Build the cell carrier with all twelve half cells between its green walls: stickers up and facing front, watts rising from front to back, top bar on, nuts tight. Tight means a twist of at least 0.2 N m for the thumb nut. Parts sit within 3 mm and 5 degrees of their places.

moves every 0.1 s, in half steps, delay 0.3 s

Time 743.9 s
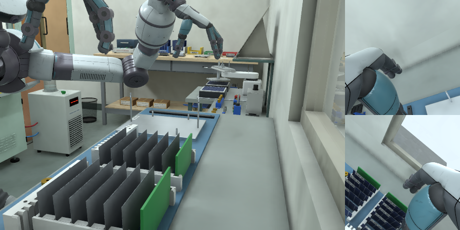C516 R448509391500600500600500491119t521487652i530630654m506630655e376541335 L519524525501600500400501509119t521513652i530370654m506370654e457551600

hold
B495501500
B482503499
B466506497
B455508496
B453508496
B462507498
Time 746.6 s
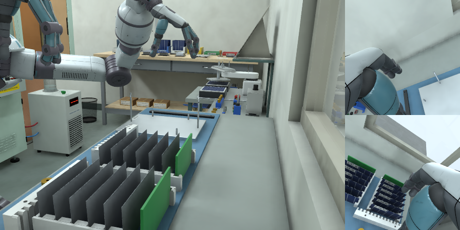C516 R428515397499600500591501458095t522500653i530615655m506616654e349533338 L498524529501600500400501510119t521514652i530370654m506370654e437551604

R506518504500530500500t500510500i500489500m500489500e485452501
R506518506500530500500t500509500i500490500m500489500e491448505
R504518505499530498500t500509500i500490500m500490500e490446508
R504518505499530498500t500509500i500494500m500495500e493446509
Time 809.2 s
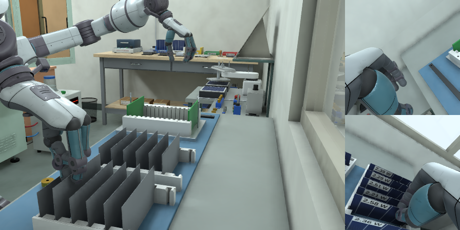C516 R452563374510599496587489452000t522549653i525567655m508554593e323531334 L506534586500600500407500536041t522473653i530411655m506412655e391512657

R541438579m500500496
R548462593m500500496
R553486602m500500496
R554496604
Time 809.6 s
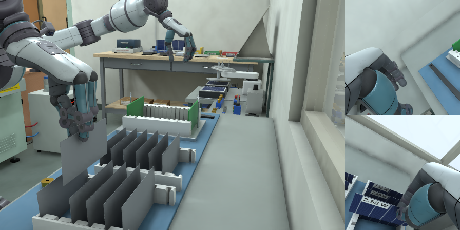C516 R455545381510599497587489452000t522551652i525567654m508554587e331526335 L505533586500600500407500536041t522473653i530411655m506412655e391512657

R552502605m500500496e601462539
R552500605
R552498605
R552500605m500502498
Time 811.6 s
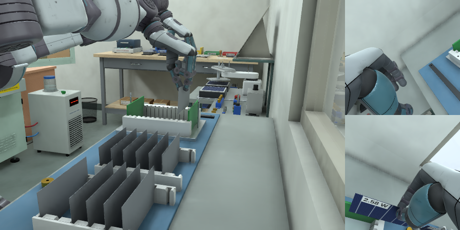C516 R507544485508599492587489452000t522551652i525567654m509556578e418500401 L505534586500600500407500536041t522473653i530411655m506412655e391512657

R507508525
hold
hold
hold
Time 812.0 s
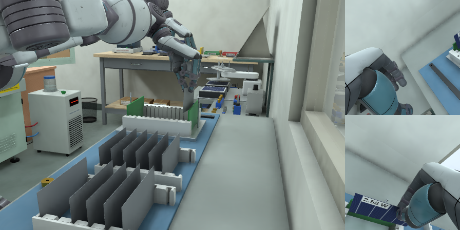C516 R511548499507599487587488453000t522551652i525567654m509556578e425500418 L506534586500600500407500536041t522473653i530411655m506412655e391512657

hold
R499508498504498499500
R497516497506496498500
R497520497
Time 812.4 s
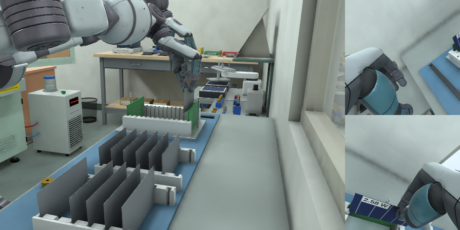C516 R511548499507599487587487453000t522551652i525567654m509556578e426500420 L505534586500600500407500536041t522473653i530411655m506412655e391512657

R500516500
R501514504
R502514506
R499516504501500497500
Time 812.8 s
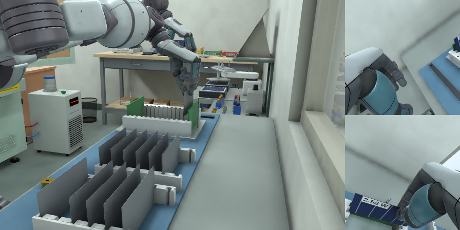C516 R511551499508599489588488454000t522551652i525567654m509556578e425502417 L505534586500600500407500536041t522473653i530411655m506412655e391512657

R497518499503500497500
R492526494506500494500
R488530491509500490500
R491522493
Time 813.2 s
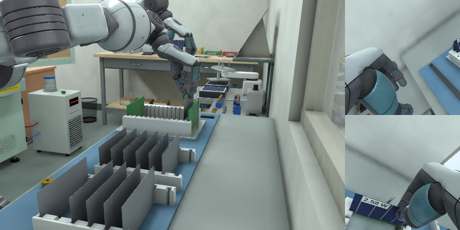C516 R511554500509599490588487454000t522551652i525567654m509556578e426504417 L506534586500600500407500536041t522473653i530411655m506412655e391512657

R497508497503500497500
hold
hold
R501502497502500499500t501503499i501496499
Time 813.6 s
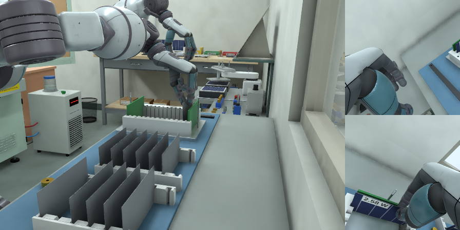C516 R509559499514599494587485454000t522551652i525567654m509556578e425507412 L506534585500600500407500536041t522473653i530411655m506412655e391512657

R500506494504500499500t501500500i500499500
R500508494504500499500t500499500i500501500
R499508498
R498506501t500499500i500501500
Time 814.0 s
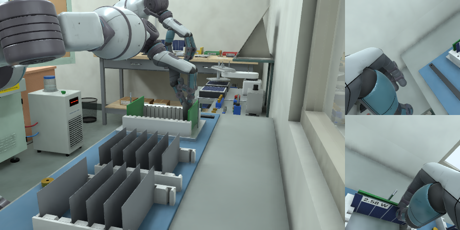C516 R510559499515599495587485453000t522550652i525567654m509556578e425507412 L505534586500600500407500536041t522473653i530411655m506412655e391512657

R496504501i500502500
Rt500498500i499502500
R498500501i499502500
Rt500499500
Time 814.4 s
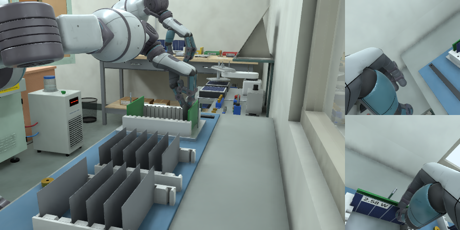C516 R509560498515599496587485453000t521549653i525569655m509556578e425509410 L506534586500600500407500536041t522473653i530411655m506412655e391512657

hold
Rt500499500m500500501
R500498500m500500502
R500496500t500498500i500501500m500498508
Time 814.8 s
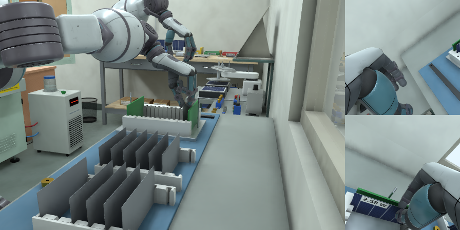C516 R509561498515599496587485453000t521547653i524571655m509556578e425509410 L505534586500600500407500536041t522473653i530411655m506412655e391512657

R500494500
R500494500t500498500i500501500m500501505
R500494500m500501504
hold
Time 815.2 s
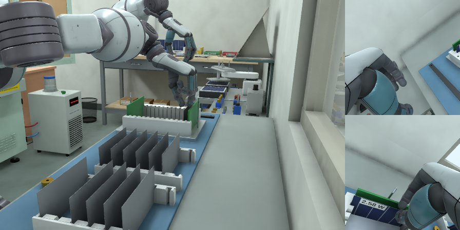C516 R509560498515599496587485453000t521546653i524571655m509555584e425508410 L505534586500600500407500536041t522473653i530411655m506412655e391512657

Rm500500503
Rm500499504
hold
R500498500t500500501
R498484501t501500500i500499500
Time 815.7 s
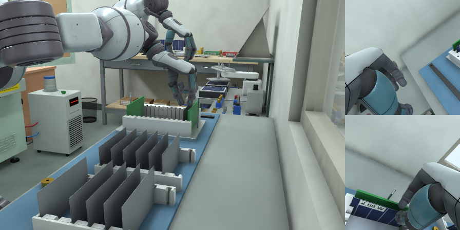C516 R509559498515599496587485453000t521544653i524572655m509555589e425508410 L505534586500600500407500536041t522473653i530411655m506412655e391512657

R494470496t501504499i501495499m500500498e492478496
R482466474t501501500i500501500m500500501
R470472445501500502500t500503499i500498499m500500499
R462486416t500506499i500496499m500500496
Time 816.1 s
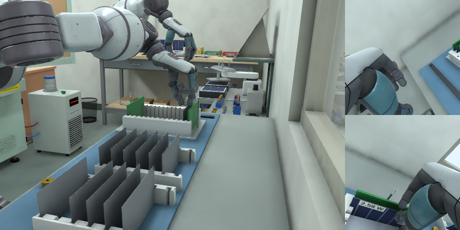C516 R509558498515599496587485453000t521544653i524572655m509554593e424507410 L506534586500600500407500536041t522473653i530411655m506412655e391512657

R456494399501502504500i501494498
R454500393t501505499m500500496
R452498394t499495501i499504501m500500504
R452498396499500504500i499505502
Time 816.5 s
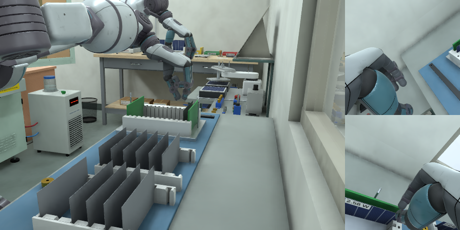C516 R504553489515599496587485453000t522548652i525568654m509554591e419504401 L505534586500600500407500536041t522473653i530411655m506412655e391512657

R452498396e431504414
R452500394499500504500t500498501e426504416
R452500394m500500501
R452500394499502504500
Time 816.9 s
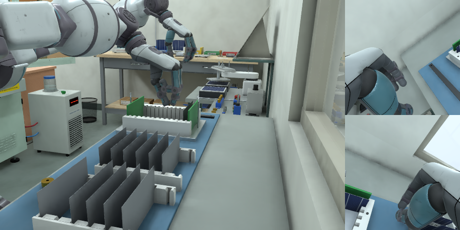C516 R494553468513599496587487453000t521547652i524570654m509554591e407506382 L506534586500600500407500536041t522473653i530411655m506412655e391512657

R452502396
R455516402
R460532412499500503500e424526440
R472554438
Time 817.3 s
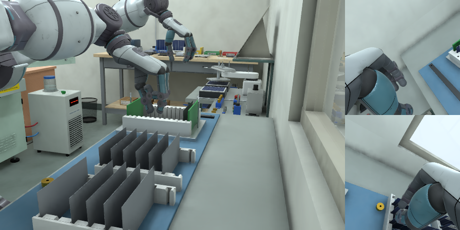C516 R484553447512599496587488452000t521545653i524572655m509554593e392508365 L505534586500600500407500536041t522473653i530411655m506412655e391512657

R484564466499500503500
R493558487
R499540496
R500518500
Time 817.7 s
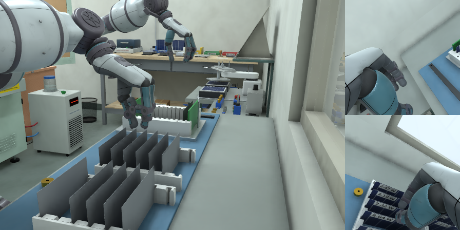C516 R476558430510599496587489452000t521545653i524572655m509554593e377514353 L505534585500600500407500536041t522473653i530411655m506412655e391512657

hold
hold
hold
hold
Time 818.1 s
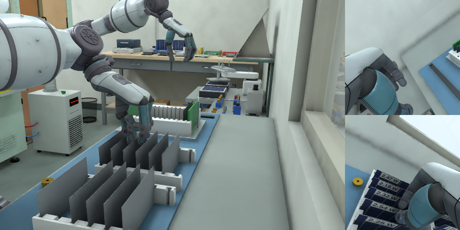C516 R475567428509599496587490452000t521545653i524572655m509554593e376518351 L506534586500600500407500536041t522473653i530411655m506412655e391512657

R501500502t500504500i500496500
R501498504t501506500i501495500
Rt500506500i501494500
R501496502t500503499i500497499
R500482500t500505498i501494498m500500498
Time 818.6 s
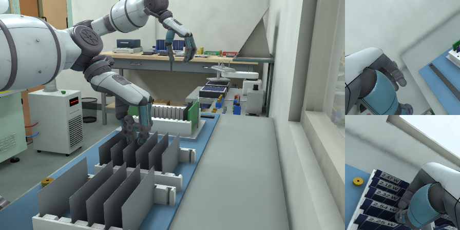C516 R475567428509599496587490452000t521547654i524570655m509554593e376518351 L506534586500600500407500536041t522473653i530411655m506412655e391512657

R500462500t501509497i502491497m500499496
R503430501t501509497e501468508
R505406509i501491497m500500496e505454513
R516400533t502509497m500500496
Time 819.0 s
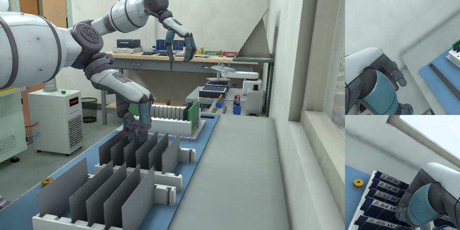C516 R475565429509599496587490452000t521550653i525567655m509554592e377517352 L506534586500600500407500536041t522473653i530411655m506412655e391512657

R528414560m500500496
R543444586m500500496
R551468601e583458579
R553488608m500500496
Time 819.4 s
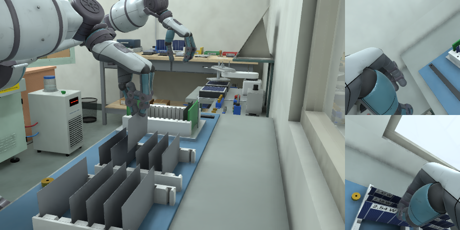C516 R477547432510599496587490452000t520551653i525566655m509554586e378510354 L505533585500600500407500536041t522473653i530411655m506412655e391512657

R552496611
R552500611t503508498m500501497
R551502609
R551504609
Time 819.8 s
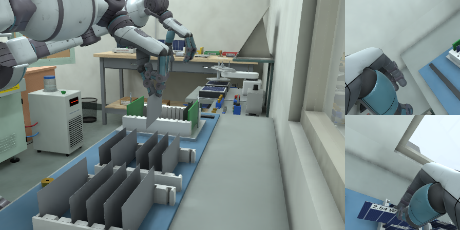C516 R487541452509600496587490452000t520551653i525566655m509554582e394502369 L506534586500600500407500536041t522473653i530411655m506412655e391512657

R550506612m500501499e565490600
R546512613497500499500e561488608
R542518612496500499500
R539526609492500501500
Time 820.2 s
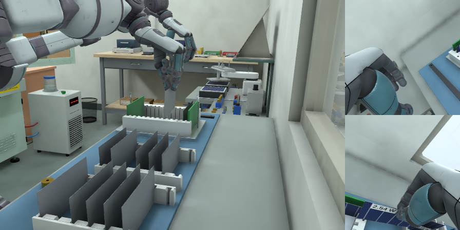C516 R498542474509600495587490452000t520551653i525566655m509555580e409499388 L506534586500600500407500536041t522473653i530411655m506412655e391512657

R534530601490500501500
R524528581492500501500
R515522554494500500500
R507510525t504509497
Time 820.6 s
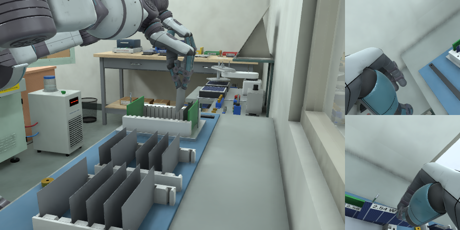C516 R506545496507599491587490452000t520551653i525566655m509556579e421498410 L505534586500600500407500536041t522473653i530411655m506412655e391512657

hold
R501498497
hold
hold
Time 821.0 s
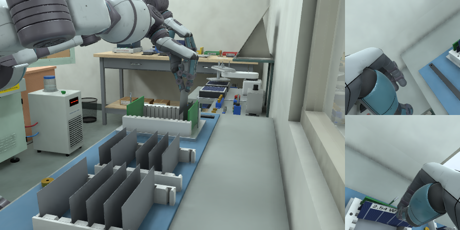C516 R509549506506599487587488453000t521551653i525566655m509556579e427499424 L506534586500600500407500536041t522473653i530411655m506412655e391512657

hold
R498500501502504495500
R498502501503508490500
R499508503
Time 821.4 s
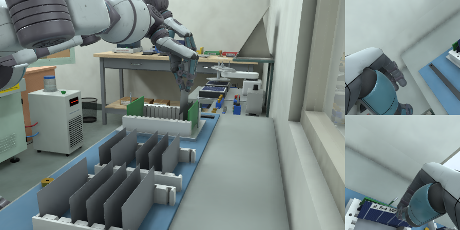C516 R509549506507599488587488453000t521551653i525566655m509556579e426499424 L506534586500600500407500536041t522473653i530411655m506412655e391512657

R499512503
R501514504500502500500
R501516504
R499516504
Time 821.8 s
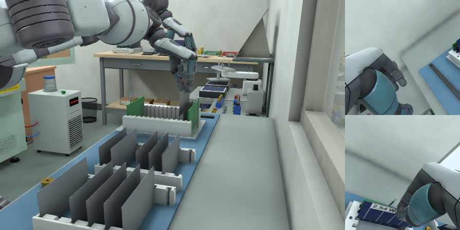C516 R509550506511599489585485449000t521551653i525566655m509556579e427499424 L505534586500600500407500536041t522473653i530411655m506412655e391512657

R496520501501500497500
R494526494507500495500
R492532488510500492500
R494522489
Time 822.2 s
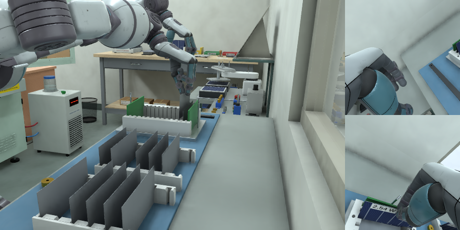C516 R509553507511599489584485449000t521551653i525566655m509556579e427501425 L506534586500600500407500536041t522473653i530411655m506412655e391512657

hold
Rt505508497
hold
hold
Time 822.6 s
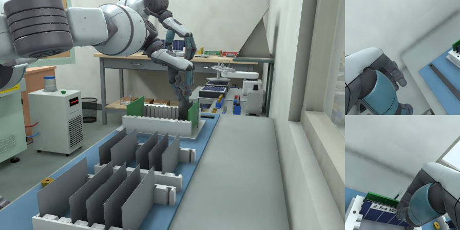C516 R508558505515599493584484448000t521551653i525566655m509556579e427504420 L506534585500600500407500536041t522473653i530411655m506412655e391512657

R501516496504500499500t502504499i500496499
R500528494506500498500t500501500i500501500
R500530494t500499500
R500516500503498501500i500501500
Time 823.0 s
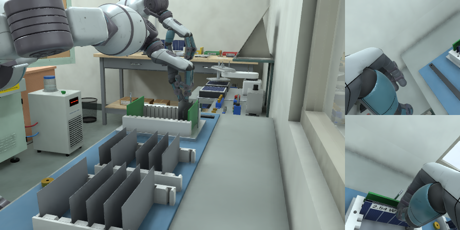C516 R508558506515599493584484448000t521550653i525566655m509556579e427504420 L505534586500600500407500536041t522473653i530411655m506412655e391512657

Rt501499500i500501500
hold
R500500500t500495500i499506500m500500501
Rt500494500i499507499m500499506
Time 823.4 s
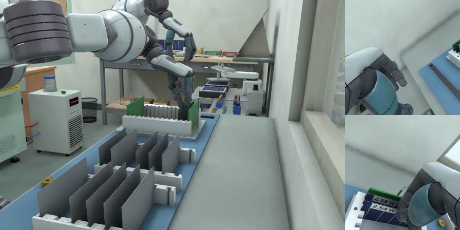C516 R508562505515599496584485448000t520549653i525568655m509556579e427507418 L506534586500600500407500536041t522473653i530411655m506412655e391512657

Ri499508499m500497506
Rm500499509
Ri499508502
R501490497t501502500i499504502m500501507
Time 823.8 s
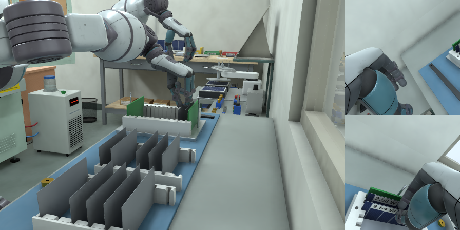C516 R508562505515599496584485448000t521544653i525570653m509555583e427507418 L505534586500600500407500536041t522473653i530411655m506412655e391512657

R499472496i499503502
R495462479i500501502
R483468451i500501500
R473482418t501505499i501496499m500500498
